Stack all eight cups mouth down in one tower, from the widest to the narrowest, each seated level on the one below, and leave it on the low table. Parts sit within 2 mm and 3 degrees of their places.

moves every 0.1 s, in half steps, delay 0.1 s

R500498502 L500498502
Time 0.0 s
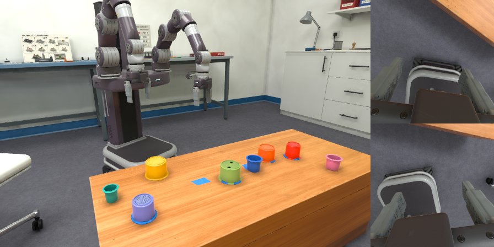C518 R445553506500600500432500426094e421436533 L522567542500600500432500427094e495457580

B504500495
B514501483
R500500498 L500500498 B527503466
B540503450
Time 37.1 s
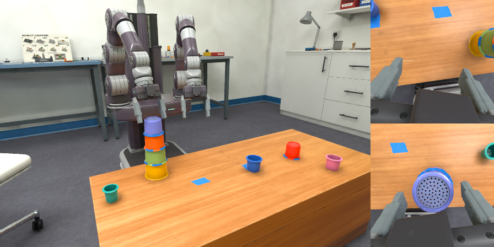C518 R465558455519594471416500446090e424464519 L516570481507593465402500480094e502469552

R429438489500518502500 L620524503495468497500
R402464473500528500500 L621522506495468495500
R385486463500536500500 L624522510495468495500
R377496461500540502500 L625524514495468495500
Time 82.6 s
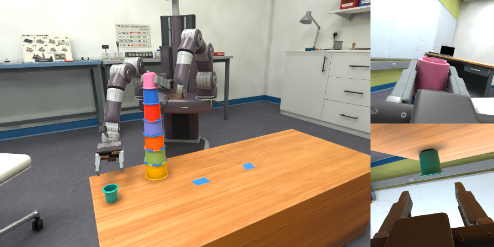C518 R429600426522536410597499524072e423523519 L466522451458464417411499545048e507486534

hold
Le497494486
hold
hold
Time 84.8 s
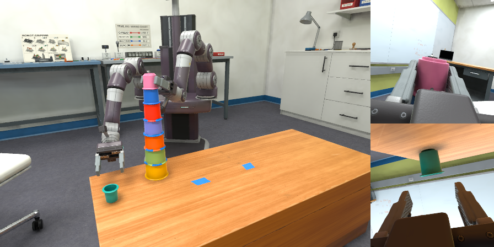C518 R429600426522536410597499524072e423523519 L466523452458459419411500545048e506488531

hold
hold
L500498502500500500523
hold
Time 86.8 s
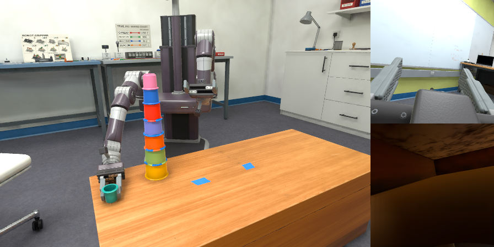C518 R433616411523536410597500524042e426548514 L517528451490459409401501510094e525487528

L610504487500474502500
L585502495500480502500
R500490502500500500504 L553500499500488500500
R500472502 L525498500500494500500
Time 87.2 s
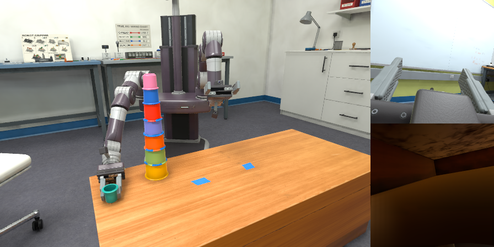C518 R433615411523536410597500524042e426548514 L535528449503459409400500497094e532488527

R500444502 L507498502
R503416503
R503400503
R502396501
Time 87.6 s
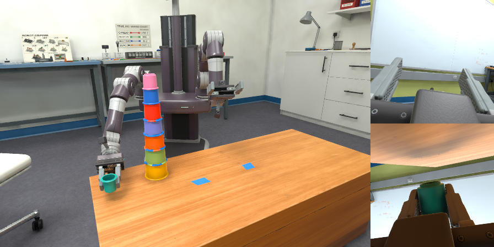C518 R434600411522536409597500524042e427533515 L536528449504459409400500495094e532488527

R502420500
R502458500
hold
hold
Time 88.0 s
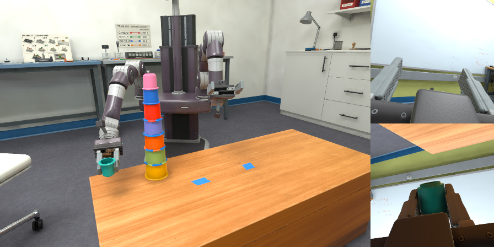C518 R434591411523536410597500524042e427524516 L536528449504459409400500495094e532488527

hold
R499466504500500498500
R502436510498502492500
R515404519500506477500
R528390528502512458500
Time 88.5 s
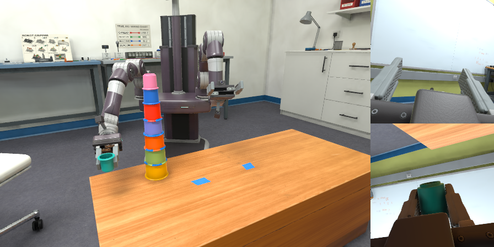C518 R434582412523535409597496523042e428515519 L536528449504459409400500495094e532488527

R530380536503514446500
R525382543503514437500
R522382548504514433500
R525380551505512429500
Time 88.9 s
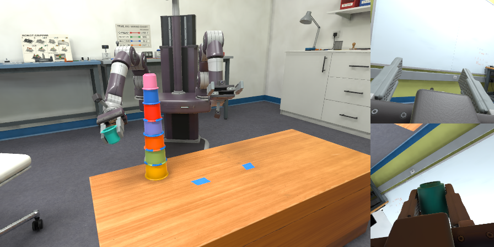C518 R440558420525526407590458513042e430496528 L536528449504459409400500495094e532488527

R530376552504512425500
R534374553505512420500
R532378554506510418500
R528384555505508414500
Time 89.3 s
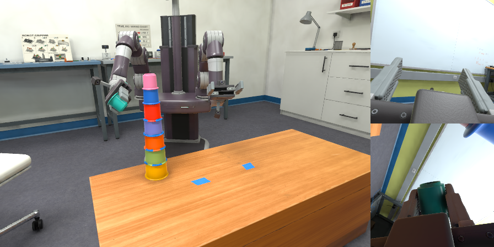C518 R446533431527514405556417504042e433480542 L536528449504459409400500495094e532488527

R526390553505506414500
R523396552505504414500
R521402548505502414500
R517410543503500415500
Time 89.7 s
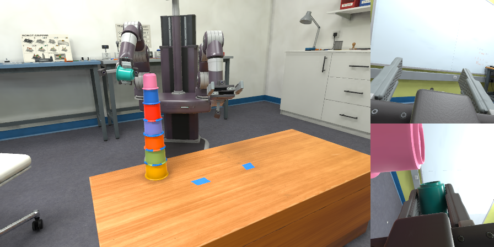C518 R451512441527500404498400500042e436471555 L536528449504459409400500495094e532488527

R515416542503498413500
R512422540503496413500
R510430539501492415500
R511440534501490415500
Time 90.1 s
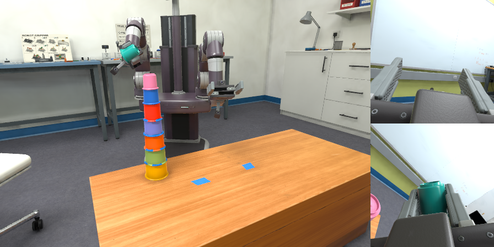C518 R454495450524485404441420498042e437467565 L536528449504459409400500495094e532488527

R510452531501488415500
R511464526499486416500
R513482519497484416500
R519500512497482422500
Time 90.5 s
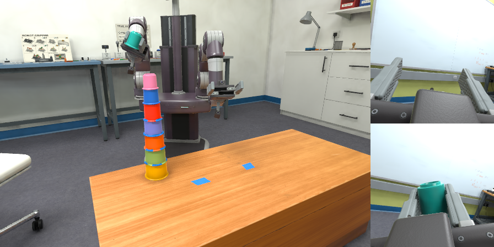C518 R457486456519472406406469490042e439466567 L536528449504459409400500495094e532488527

R532536496499482449500e519518452
R541568483498486478500e524530432
R538576480499492494500e524538432
R529570482500494498500e519538444
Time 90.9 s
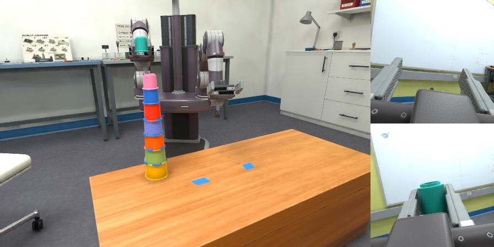C518 R464496454519465408402499480042e443472556 L536529449504459409400500495094e532488527

R518552489e514530457
R509542494e509524469
R501530498e505518478
R498520500e502512485
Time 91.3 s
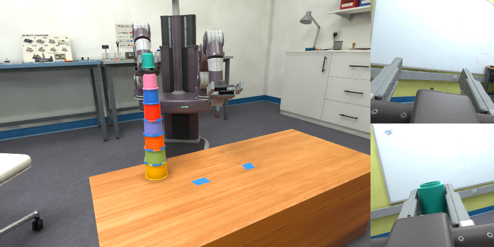C518 R467506451520464409402500478042e445477549 L536529449504459409400500495094e532488527

R499508502e499504494
Re501502496
hold
hold
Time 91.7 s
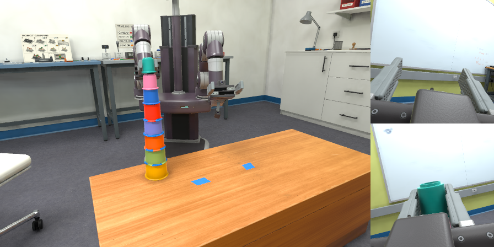C518 R467508451520464409402500478042e445477548 L536528449504459409400500495094e532488527

R500500502
R502502501
R503504503
hold
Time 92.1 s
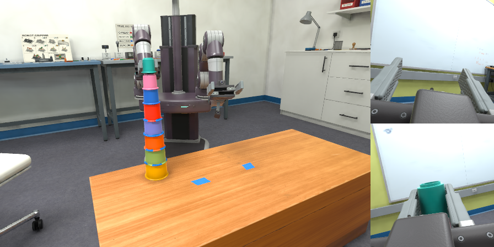C518 R467509451520465409402500478042e446478548 L536528449504459409400500495094e532488527

R499504502
R500504502
R500506502
R500504502
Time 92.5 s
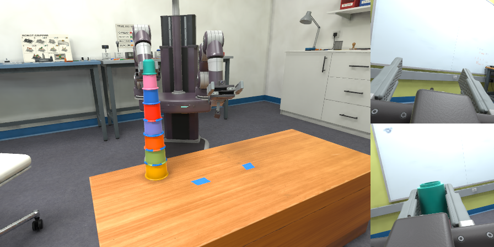C518 R468510451520465409402500478042e446478547 L536528449504459409400500495094e532488527

hold
R499500502
hold
hold
R499500502500500500523
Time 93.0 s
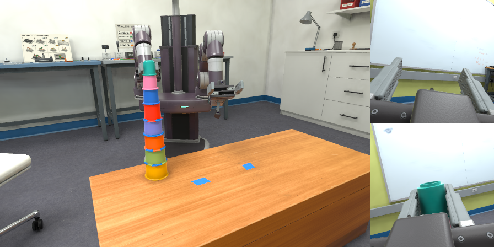C518 R468511451520464409402500478042e446478547 L536528449504459409400500495094e532488527

hold
hold
hold
hold
R498496517
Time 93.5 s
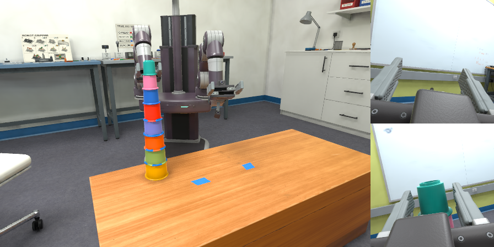C518 R467511452520464409402500478065e446479547 L536528449504459409400500495094e532488527

R496498534500498500500
R489498552
R477502564500500500529
R449502567498508500500
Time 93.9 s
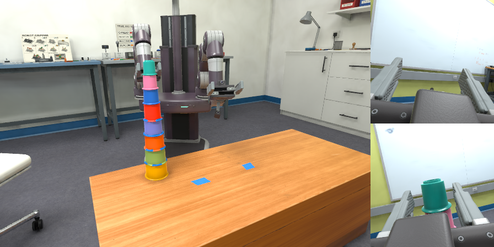C518 R465511461521465409403500478073e445475552 L536528449504459409400500495094e532488527

R421504555498516500500
R395506526500522500500
R378506500500528498500
R370508485498530499500
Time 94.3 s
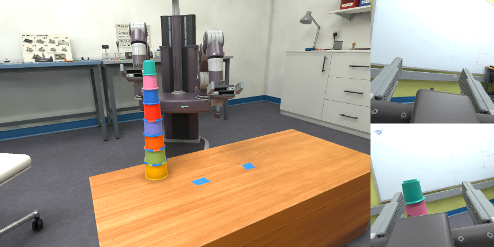C518 R446513468508465407400499491094e439474556 L536528449504459409400500496094e532488527

R368510482498532500500
R370510483500530500500
R371510489500530500500
R374508499500530500500
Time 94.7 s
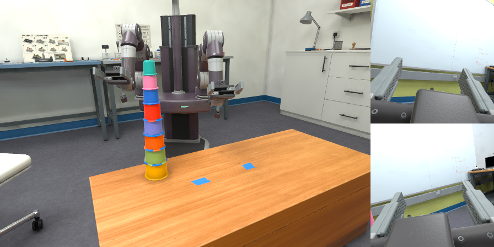C518 R419515465489464407401499512094e430476552 L536528449504459409400500496094e532488527

R378508506500530498500
R402506512500524498500
R430504516500518500500
R464502511500510500500
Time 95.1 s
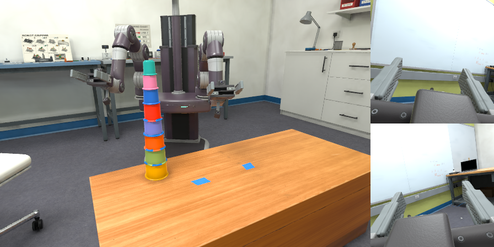C518 R399517467475464410404499528094e424478551 L536528449504459409400500495094e532488527

R487500505
hold
hold
hold
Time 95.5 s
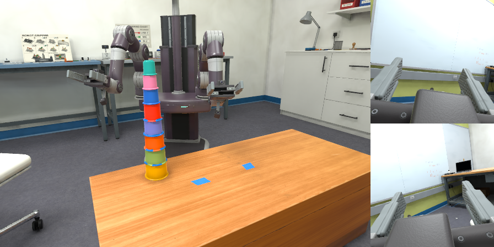C518 R398517467473464411404499529094e423478551 L536528449504459409400500495094e532488527

hold
hold
hold
hold
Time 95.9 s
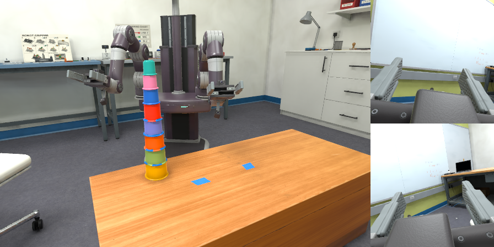C518 R398517467473464411404499529094e423478551 L536528449504459409400500495094e532488527

hold
hold
hold
hold
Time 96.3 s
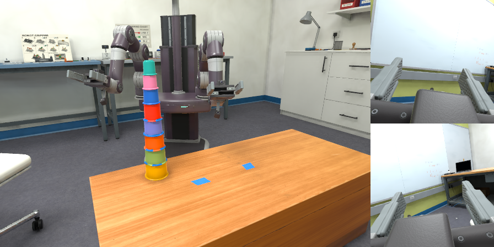C518 R398517467473464411404499529094e423478551 L536528449504459409400500495094e532488527

done
